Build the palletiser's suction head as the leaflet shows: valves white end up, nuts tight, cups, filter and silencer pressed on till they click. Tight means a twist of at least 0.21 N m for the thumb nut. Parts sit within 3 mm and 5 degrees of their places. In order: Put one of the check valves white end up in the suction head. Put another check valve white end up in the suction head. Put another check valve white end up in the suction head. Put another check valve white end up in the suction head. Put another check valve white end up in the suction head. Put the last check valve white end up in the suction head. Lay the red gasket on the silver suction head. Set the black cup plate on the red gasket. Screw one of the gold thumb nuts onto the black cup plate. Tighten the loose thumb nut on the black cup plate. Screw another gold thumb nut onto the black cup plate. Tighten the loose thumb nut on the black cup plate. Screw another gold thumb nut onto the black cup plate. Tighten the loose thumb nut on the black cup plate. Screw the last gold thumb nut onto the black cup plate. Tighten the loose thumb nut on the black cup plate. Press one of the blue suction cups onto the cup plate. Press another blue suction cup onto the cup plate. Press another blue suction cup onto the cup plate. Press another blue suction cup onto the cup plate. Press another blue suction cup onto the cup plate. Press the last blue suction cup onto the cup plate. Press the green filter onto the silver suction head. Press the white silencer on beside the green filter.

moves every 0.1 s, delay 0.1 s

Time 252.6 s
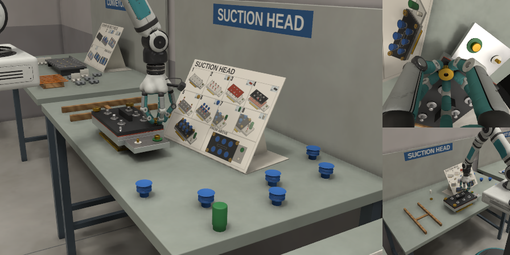C518 R476606598500600500400500500028t500477647i520493648m513517647r487518647l479494647e425458574

R500500499500550500500t500511496i488505493m491489493r509488493l514504493
R499499499500550500500m491489493
R499499499500550500500r508488493
R499499499500550500500
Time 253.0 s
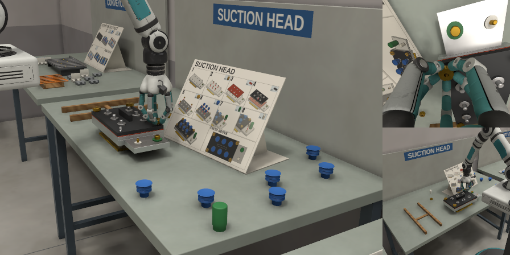C518 R476607598500600500435500576025t500480647i519493646m513516646r489517647l480495647e426458574

R499499499500550500500i489505494
R500499499500550500500
R500499499500550500500
R500499499501550500500
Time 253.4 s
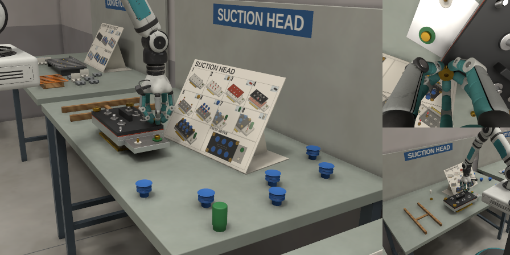C518 R476607598500600500496500600025t500480647i519493646m513516646r489517647l481495647e426458574

R500499499501550500500
R500499499500551500500t500509495i490505494m490491493l513502493
R500499499500551500500
R500499499500550500500
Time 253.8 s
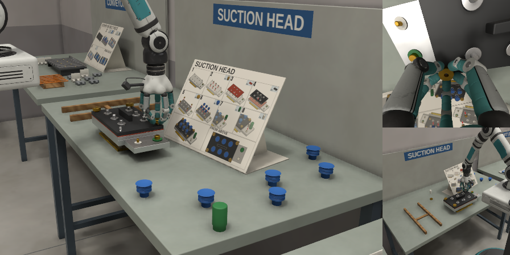C518 R476607598500600500567500574024t500480647i519493646m513516646r489517647l481495646e426459574

R500499499501550500500
R500499499501550500500
R500499499500550500500
R499499499500550500500
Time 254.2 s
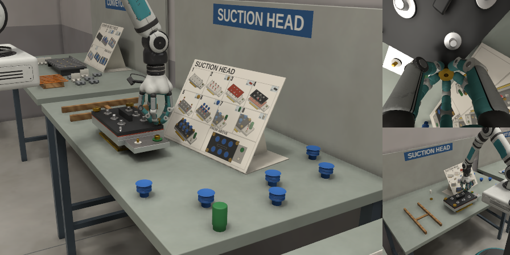C518 R476607598500600500600500507024t500480646i519493646m513516646r488517647l481494646e426459574

R499499499500550500500
R500499499500550500500
R500499499500550500500
R499499499500550500500
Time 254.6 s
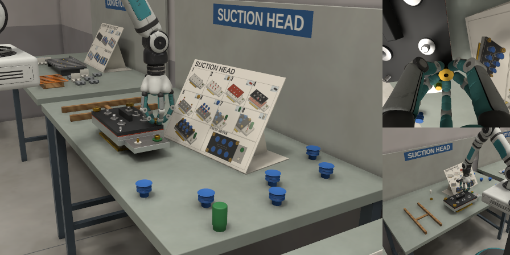C518 R476607598500600500576500436024t500480646i519493646m512516646r488517647l481494646e426459574

R499499499500550499500
R499499499500550499500
R499499499501550500500
R499499498501550500500t500510495i491505495m490491494l513502494
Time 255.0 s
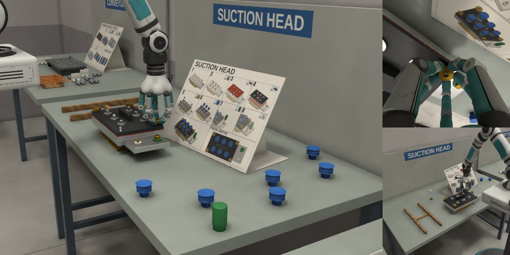C518 R476607598500600500510500401024t500480646i519494646m513516646r488517647l481494646e426459574

R499499499500551500500
R499499499500551500500
R499499499500549500500
R499499499500534500500
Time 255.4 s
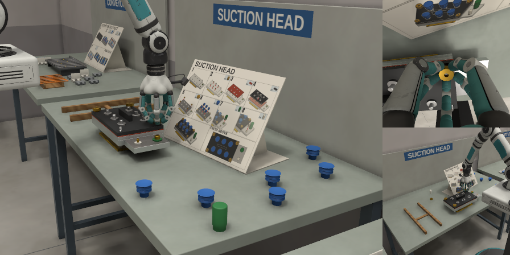C518 R476607598500600500438500422025t500480646i519494646m512516646r488517647l481494646e426459574

R499499499500514500500
hold
hold
R499499499500499500500t500507497i494503497m493494496r505492495l509502496
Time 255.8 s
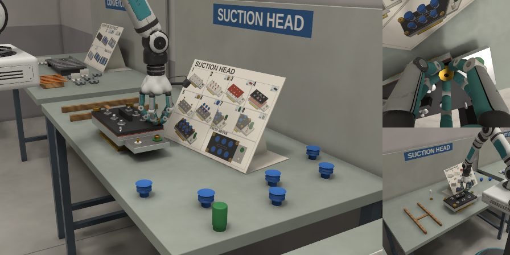C518 R476607598500600500422500437025t500480646i519494646m512516646r488517647l481494646e426459574

R499499499500498500500t500502499i499501499m498498499r501498499l502500499
R499499499500497500500t500499500i501500500m500501500r500501500l499500500
R499499499500494500500m500501500
R499499499500477500500t500499500m500501500r500501500l499500500
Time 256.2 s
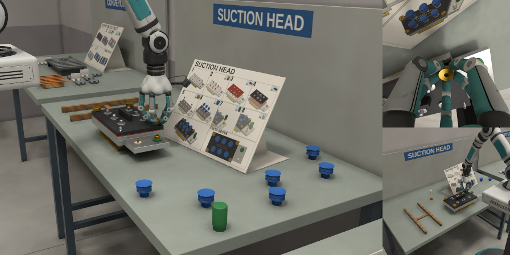C518 R476607598500600500425500434027t500478647i521493647m513517647r487518647l479494647e426459574

R500499499500459500500i501500500m501501500r500501500
R500499499500452500500t500497499i503498499m503503499r498503499l497499499
R500499499500450500500t500495499i505497499m503504499r497504499l495498499
R500499499500449500500t500496500i504498500m502503500l496498500
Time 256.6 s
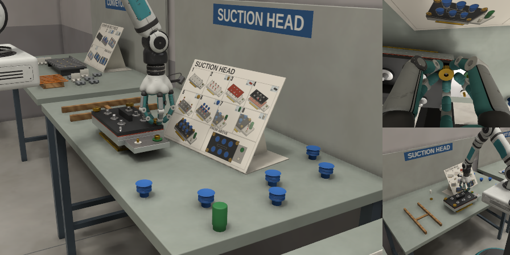C518 R476607598500600500476500403032t500476646i523493646m514519646r487519646l478493646e426459574

R500499499500450500500
R499500499501450500500
R499500499501450500500
R500499499500450500500
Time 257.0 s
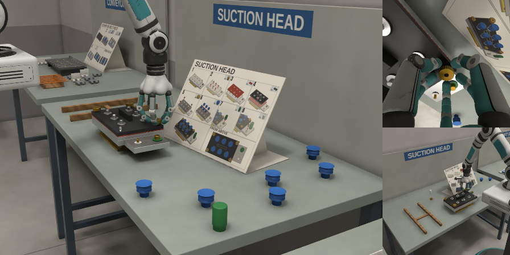C518 R476607598500600500551500414038t500473647i526491646m516522646r485522646l475492646e426459574

R500499499500450500500
R499499499500450500500
R499499499500450500500
R500499499500449500500
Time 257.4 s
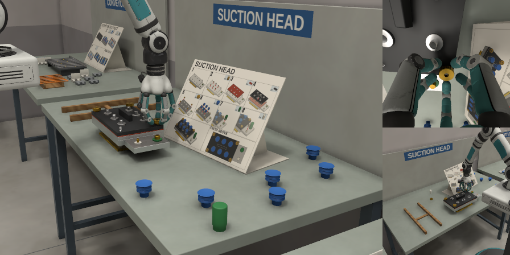C518 R476607598500600500596500474038t500473647i526491646m516522647r485522646l475492646e426459574

R500499499500449500500
R500499499500450500500
R499499499500450500500
R499499499500450500500
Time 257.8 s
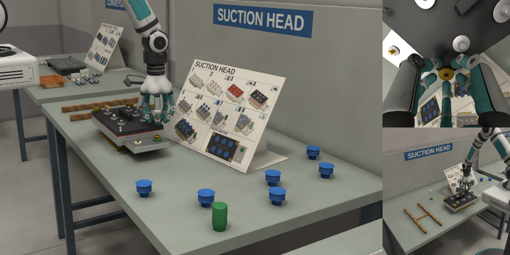C518 R476607598500600500582500557038t500473647i526491646m516522647r485522646l475492646e426459574

R500499499500450500500
R500499499500450500500
R499500499500450500500
R499500499500450500500
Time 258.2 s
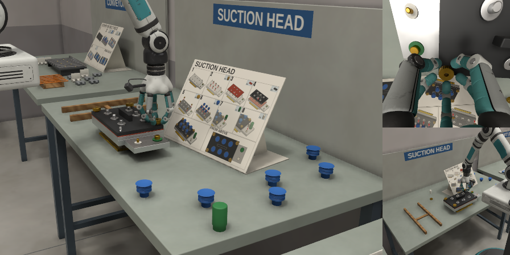C518 R476607598500600500519500598038t500473647i526491646m516522647r485522646l475492646e426459574

R500499499500450500500
R500499499500450500500
R499499499500450500500
R499499499500449500500
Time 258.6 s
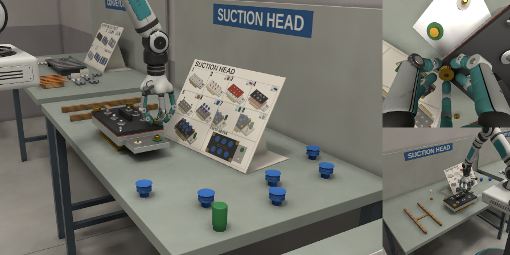C518 R476607598500600500454500589038t500473647i526491646m516522647r485522646l475492646e426459574

R500499499500449500500
R500499499500450500500
R499499499501450500500
R499499499501450500500
